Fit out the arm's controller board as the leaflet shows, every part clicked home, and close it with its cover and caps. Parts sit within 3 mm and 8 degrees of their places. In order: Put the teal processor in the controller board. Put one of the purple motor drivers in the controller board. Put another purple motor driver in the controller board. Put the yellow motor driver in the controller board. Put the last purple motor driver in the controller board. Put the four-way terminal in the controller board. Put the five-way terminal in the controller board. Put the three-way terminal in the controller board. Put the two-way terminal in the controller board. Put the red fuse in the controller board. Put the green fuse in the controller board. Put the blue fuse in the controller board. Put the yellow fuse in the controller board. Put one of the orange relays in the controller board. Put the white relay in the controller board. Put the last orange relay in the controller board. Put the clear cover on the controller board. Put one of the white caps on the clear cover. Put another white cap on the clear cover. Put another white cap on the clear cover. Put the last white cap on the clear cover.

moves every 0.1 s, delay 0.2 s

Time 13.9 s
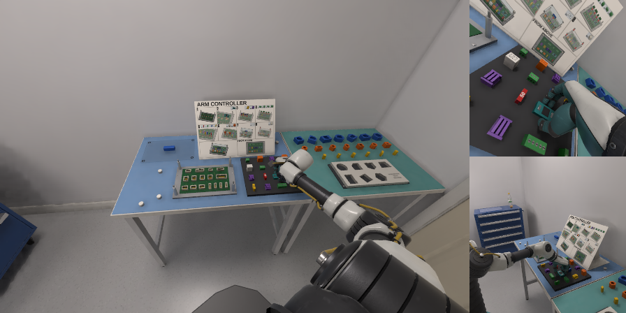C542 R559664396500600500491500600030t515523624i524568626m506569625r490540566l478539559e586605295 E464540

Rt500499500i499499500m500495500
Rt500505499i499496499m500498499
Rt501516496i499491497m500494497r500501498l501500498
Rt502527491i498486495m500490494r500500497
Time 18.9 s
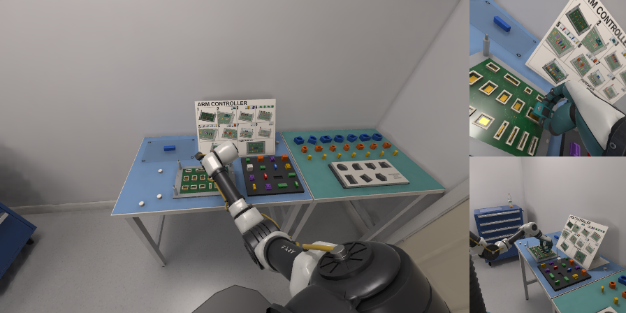C542 R491656397500600501491499600021t515527624i525563626m506563625r490542556l478541551e524623299 E464540

hold
Rt504528490i496484494r500501499l500501500
hold
hold
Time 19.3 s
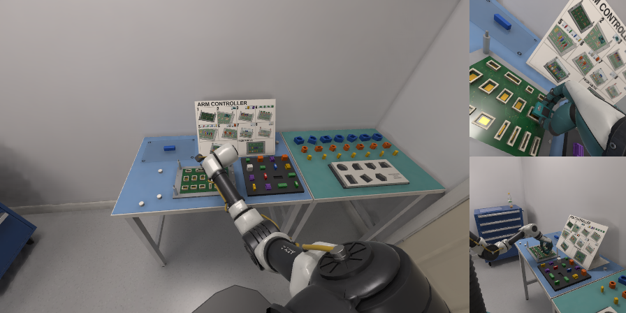C542 R491658397500600501491499600021t515527624i525563626m506563625r490542556l478541551e524623299 E464540

hold
hold
hold
R500498498
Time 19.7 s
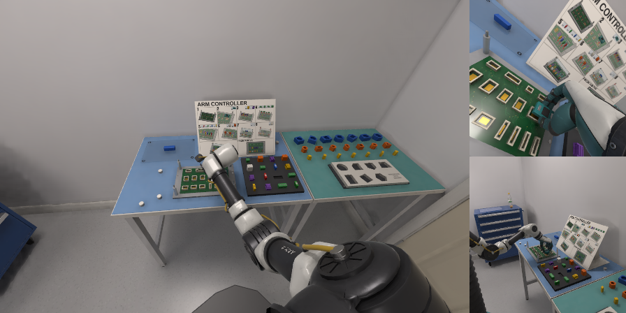C542 R491658397500600501491499600021t516527624i523563626m506563625r490543556l478542551e524623299 E464540

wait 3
R500499499t502528490i499484494m500489495
R500500498500499500500
R500500497500498501500
R500500497500498502500
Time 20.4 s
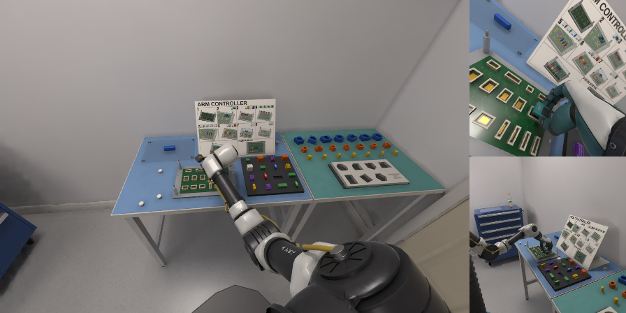C542 R492658397500600501491499600021t516527624i524563626m506563625r490543556l478542551e524623299 E464540

R500500497500498501500
R499499498500498501500
hold
R500498499
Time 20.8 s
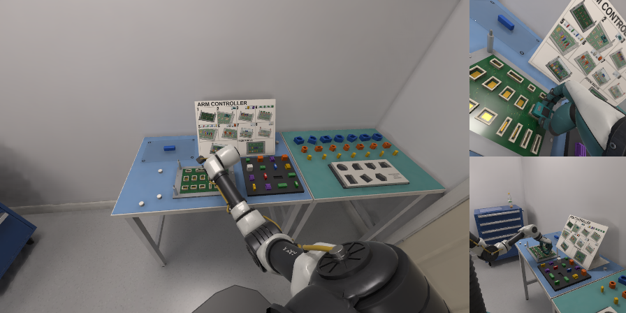C542 R491659396498600500488500599021t515527624i524562626m507563625r490543556l478542551e525624298 E464540

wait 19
Rt504529489m499488495
hold
hold
hold
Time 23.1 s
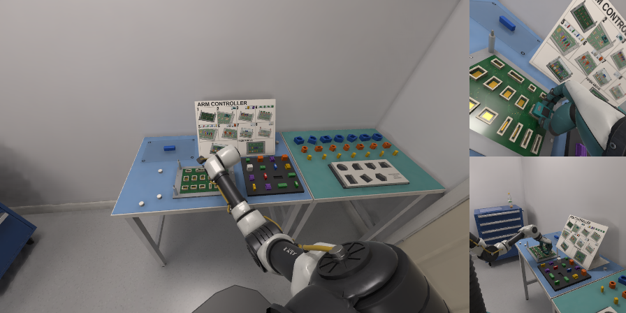C542 R491659396498600500487499599021t515527624i524562626m506563625r490543556l478542551e526624298 E464540

hold
R499498499500501500500
R499498499500502500500
R499498499500502499500
R499499499500503499500
hold
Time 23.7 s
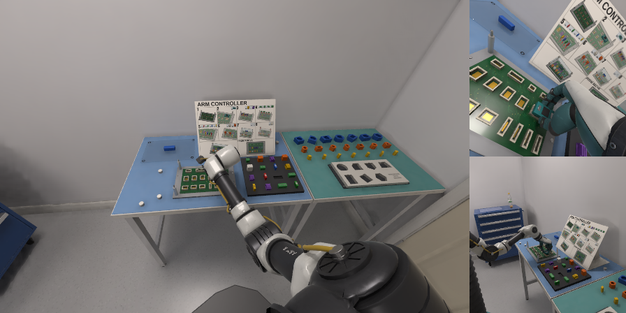C542 R491659396498600500488500599021t516527624i525563626m506563625r490543556l478542551e525624298 E464540

R500499499500502499500
hold
hold
R499499499
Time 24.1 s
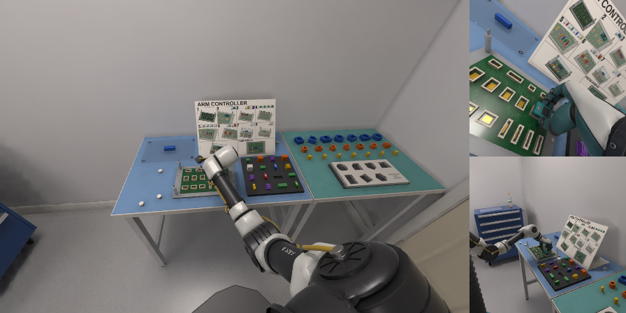C542 R491660396499600500492500600021t516527624i525563626m506563625r490543556l478542551e524624298 E464540

R499500499
R499500499
R499500499
R499500499
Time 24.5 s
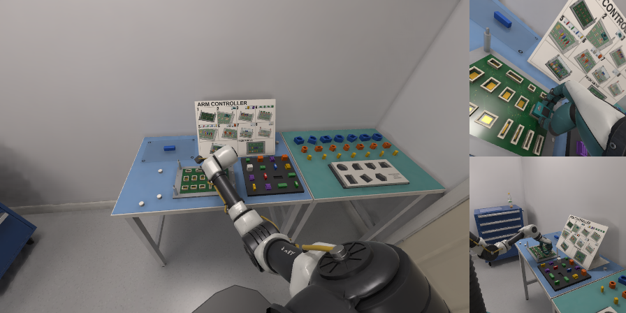C542 R491660396499600500492500600021t516527624i525563626m506563625r490543556l478542551e524624298 E464540

R500501499
hold
R500501498
R500502498
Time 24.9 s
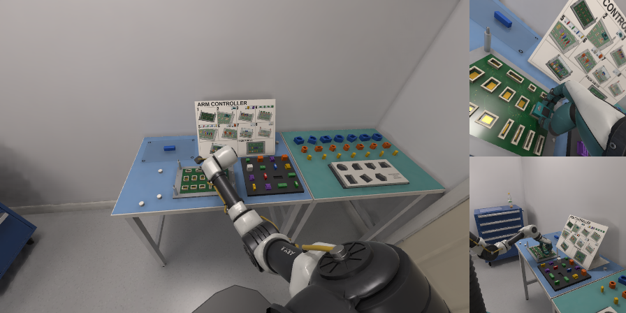C542 R491660396499600500492500600021t516527624i524563626m506563625r490543556l478542551e523624298 E464540

hold
R500498499
hold
hold
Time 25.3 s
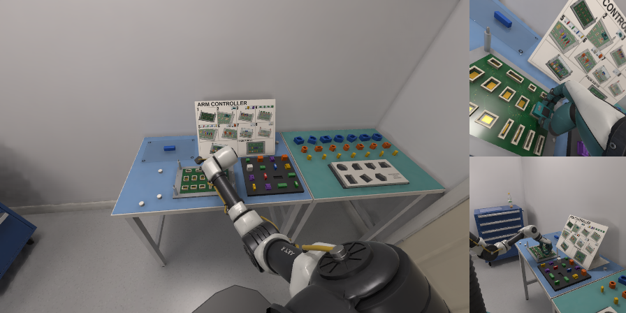C542 R491661396499600500492500600021t516527624i524563626m506563625r490543556l478542551e523624298 E464540

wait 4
R500500498
R501502498
R501503499
hold
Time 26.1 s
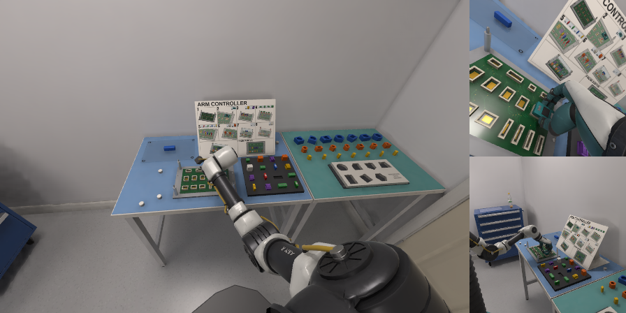C542 R491660396499600500492500600021t516527624i525563626m506563625r490543556l478542551e524624298 E464540

R500503499
R500504498500500500500
hold
hold
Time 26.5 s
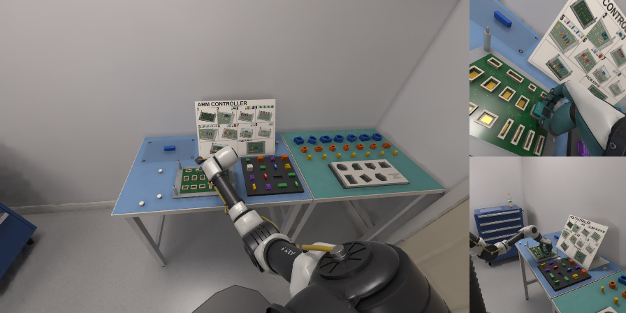C542 R491661397499600500492499600021t516527624i524562626m506563625r490543556l478542551e524624299 E464540

hold
R500504499
hold
hold
hold
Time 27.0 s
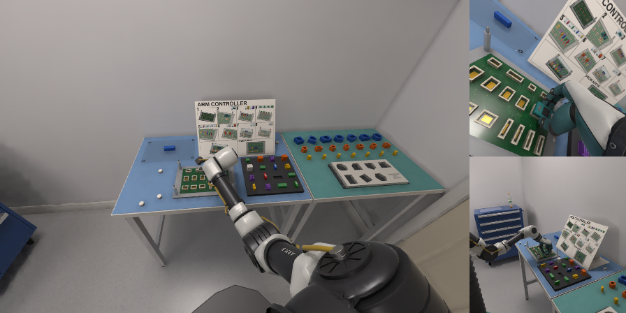C542 R491661397499600501492499600021t516527624i524562625m506563625r490543556l478542551e524624298 E464540

R500504498
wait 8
R500503498
R500502498500500499500
R500501498500500498500
R499501498500500497500
R499500499
R500500498500500498500
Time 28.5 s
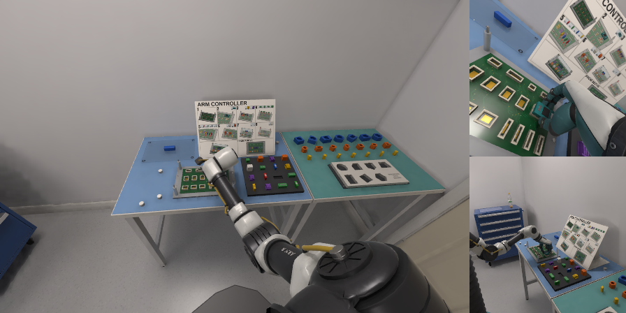C542 R491661396499600501492499600021t516527624i524562625m506563625r490543556l478542551e524624298 E464540

R500500498500500498500
hold
hold
hold
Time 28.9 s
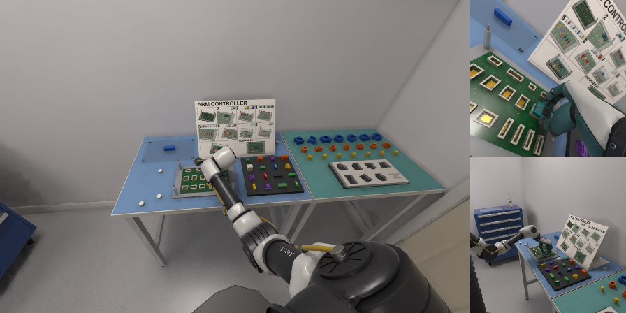C542 R491661396502600501492499600021t516527624i524562625m506563625r490543556l478542551e523624298 E464540

hold
hold
R500501499
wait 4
R500500498
hold
hold
hold
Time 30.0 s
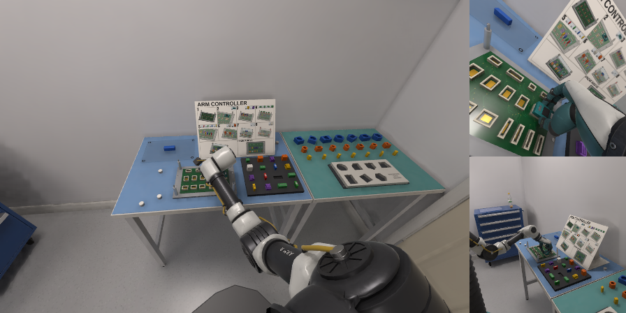C542 R491661396503600501492499600021t515527624i524562625m506563625r490543556l478542551e522624298 E464540

R500501499t504532488i497483494m499486494
R500503499t505535486i496481493m499485493
R500505498t505536485m499484493
R500507498
R501508499
R501508499
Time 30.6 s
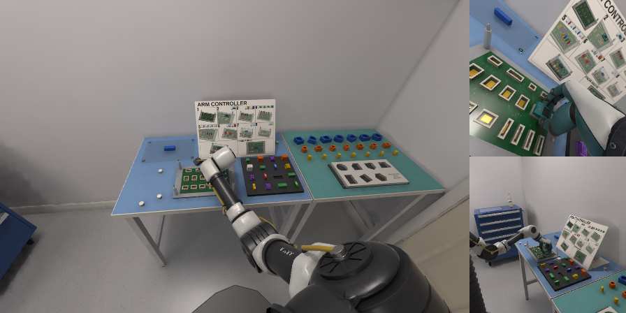C542 R491661397502600502492499600021t515527624i523562625m506563625r490543556l478542551e522624298 E464540

R501508498
R500508498
R500509498
hold
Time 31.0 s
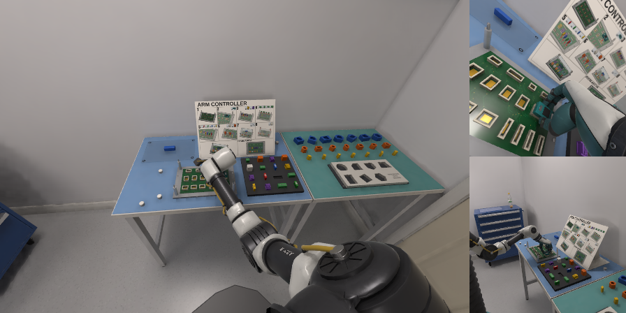C542 R491661397502600502492498600021t515527624i523562625m505563625r490543556l478542551e522624299 E464540

R501507499
hold
R501508498499501499500
hold
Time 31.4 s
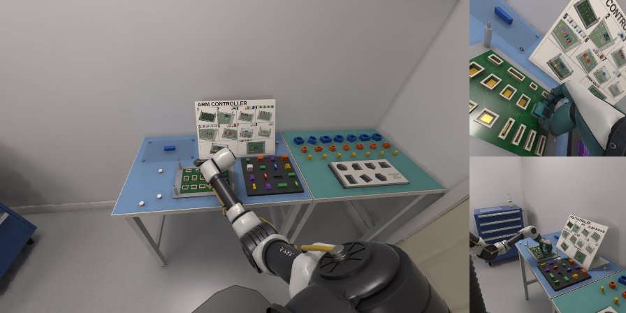C542 R491662397502600502492499600021t515527624i523562625m505562625r490543556l478542551e522624298 E464540

R501509498
hold
R501510498
hold
Rt504536485m500484492
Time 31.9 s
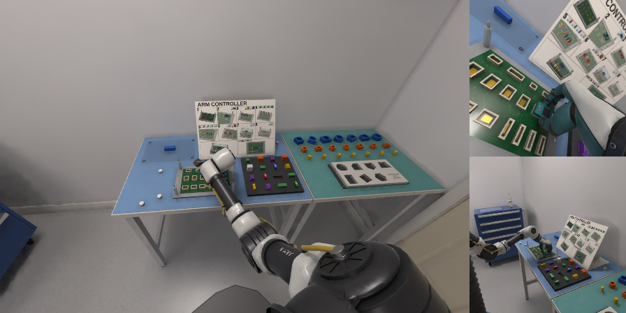C542 R491662397503600502492498600021t515527624i523562625m505562625r490543556l478542551e522624299 E464540

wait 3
R501509498
R501508498
R501507498
R501506498
R501505498
R501504498
hold
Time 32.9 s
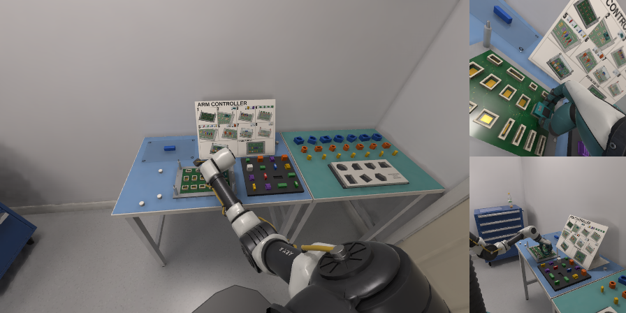C542 R491662397503600501492499600021t515526624i523562625m506562625r490543556l478542551e522624298 E464540

R501503498
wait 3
R501502499
R501500499
R501499499
R501498499
hold
R501497498
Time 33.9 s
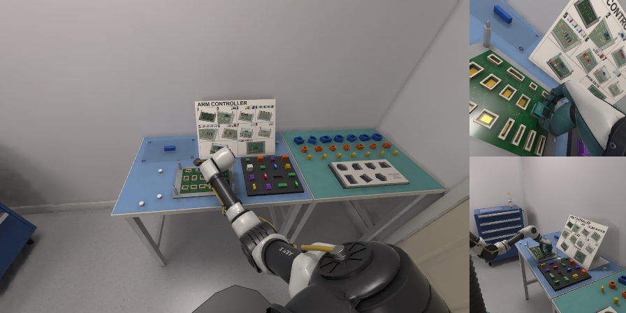C542 R491662396503600501492499600021t515526624i523562625m506562625r490543556l478542551e522624298 E464540

hold
hold
hold
Rt502519495i499490497m500492497
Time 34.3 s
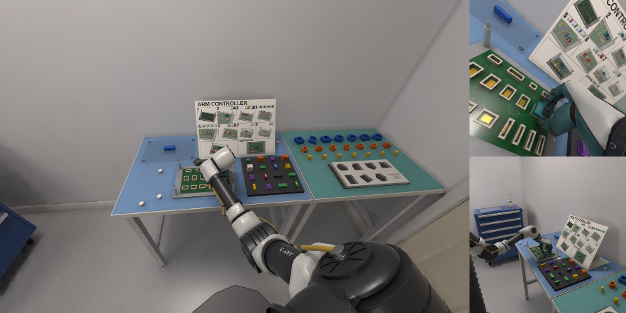C542 R491662396503600501492500600021t515527624i523562626m506563625r490543556l478542551e522624297 E464540

Rt500499500i500499500m500499500
Rt500498500i500502500m500502500
Rt500496500i499504500m500504500
Rt500493499i500510499m500509499r500499502l500499501
R500498499t500494500i500510499r500498506l501497503
Rt500498500i501506500m500505500r500499504l500498504
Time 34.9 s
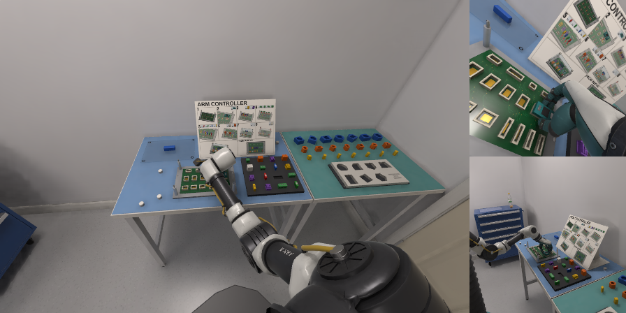C542 R491662396503600501493500600028t515523624i523566626m506566625r490543556l478542551e522624297 E464540

Ri500501500r500497504l501498506
Rt500502500r500499505
Ri500499500l501500504
Rr500501503l500500502
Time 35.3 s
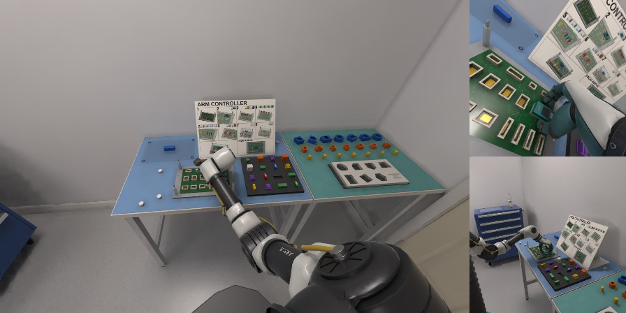C542 R491662396503600501493500600039t515520624i523574625m506573625r490540561l478539556e522624298 E464540

Rr500500502l500500502
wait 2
R500496499
R500494498
R500488499
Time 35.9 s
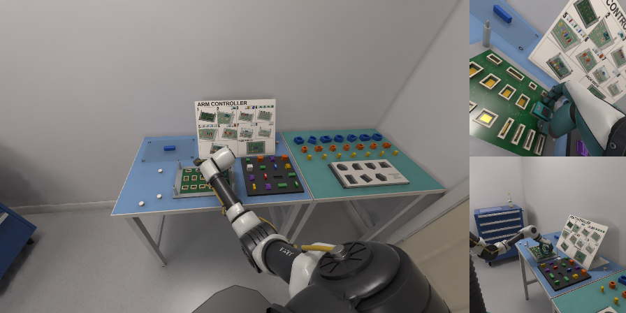C542 R491662396503600501493500600038t515520624i523573625m506573625r490540566l479539560e522624298 E464540

R500484499
R501478499
R504476500
R512480505
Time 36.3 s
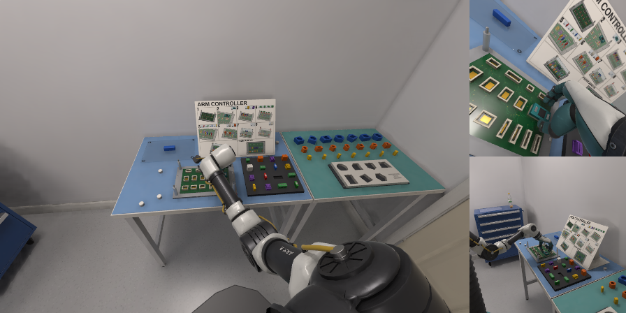C542 R491657396503600501493500600038t515520624i523573625m506573625r490540566l479539560e522623298 E464540

R521486509
R529493513500499501500
R534498515
R536499515
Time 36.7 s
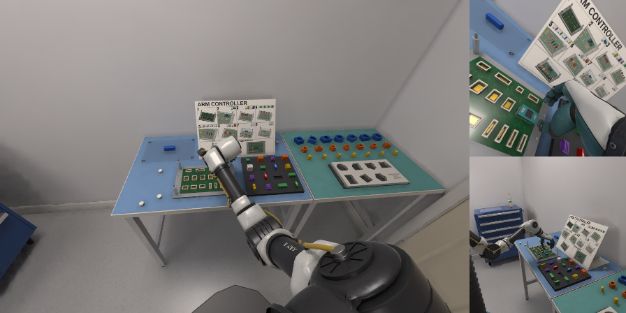C542 R497651399503600501492499600038t515520624i523573625m506573625r490540566l479539560e526622301 E464540

R535498515
R535498515
R535498515500500501500
R535498515
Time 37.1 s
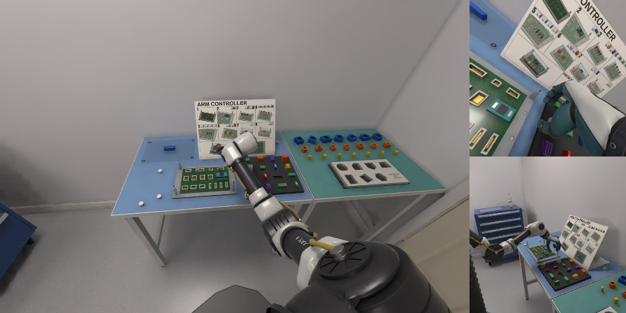C542 R512651405502600501492500600038t515520624i523573625m506573625r490540566l479539560e537619305 E464540

R534497515
R534497515
R534498515500499500500
R534498515
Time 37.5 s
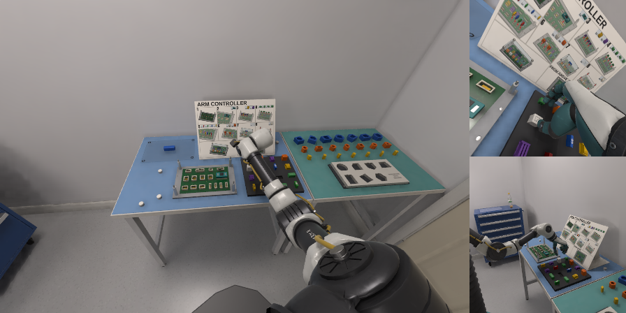C542 R526651412501600500492500600038t515520624i523573625m506573625r490540566l479539560e547615310 E464540

R534497515
R534496516
R533497516500500501500
R533498515
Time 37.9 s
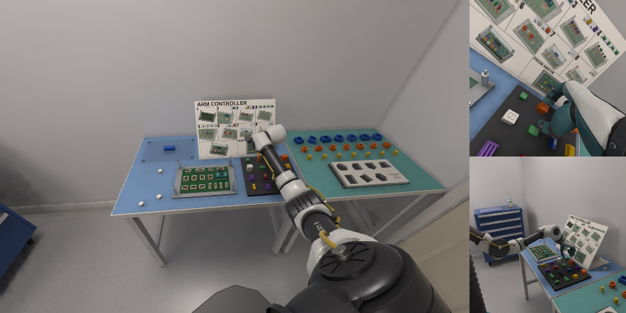C542 R540651418501600500491500600038t515520624i523573625m506573625r490540566l479539560e553609314 E464540

R531500513
R524504510501500500500
R517508507
R509512502
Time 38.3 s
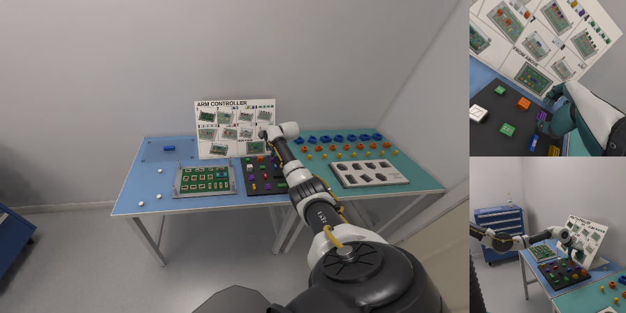C542 R553652425500600499490501600038t515520624i523573625m506573625r490540566l479539560e554602320 E464540

R502513499
R499509498
R500504498
hold
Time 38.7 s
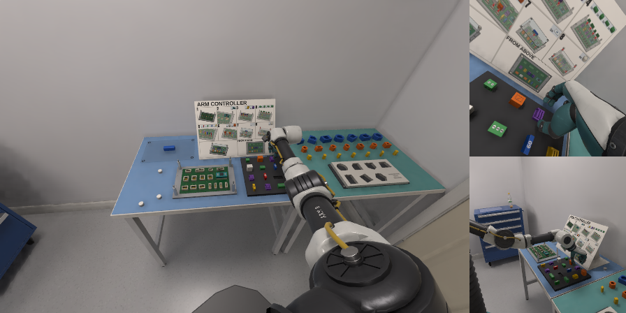C542 R556657426500600500490500600038t515520624i523573625m506573625r490540566l479539560e552598323 E464540

hold
R499498497
hold
hold
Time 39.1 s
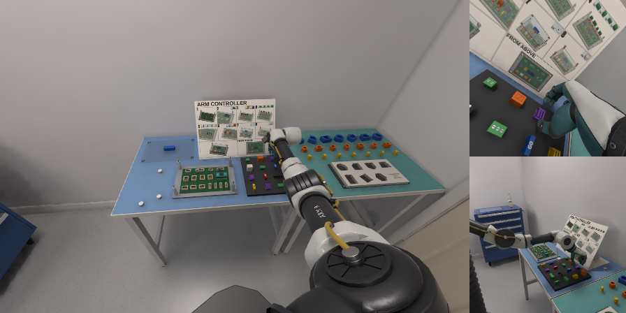C542 R557658427500600500490500600038t515520624i523573625m506573625r490540566l479539560e551598323 E464540

hold
hold
R499496497
hold
R500497497
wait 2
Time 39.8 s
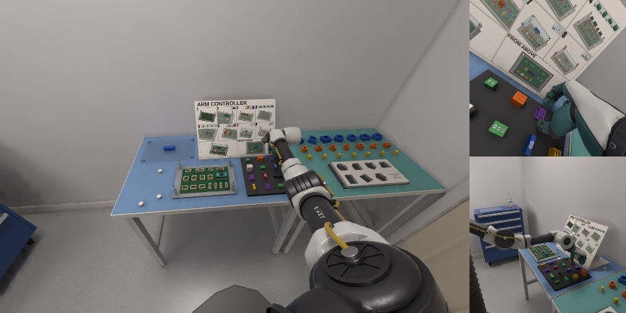C542 R556658426500600500490500600038t515520624i523573625m506573625r490540566l479539560e551598323 E464540

hold
R500499497
R500501497
R500503498
R499504498
R499505498
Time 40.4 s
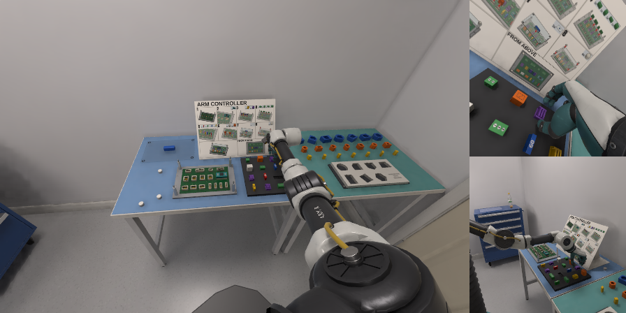C542 R557659426500600500491500600038t515520624i523573625m506573625r490540566l479539560e551599323 E464540

R499506497
R500504497
R500502498
hold
